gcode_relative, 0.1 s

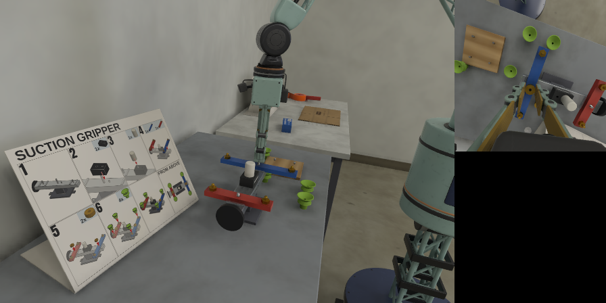R 308 -656 141, 0 0 -100, 98 18 0, 29. Base. Camera 1178 -485 500, -88 -28 -38, -33 94 6

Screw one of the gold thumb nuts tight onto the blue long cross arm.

G91 G1 X-0.1 Y0.2 Z-1.9 A0.0 B0.0 C0.0 S17.5
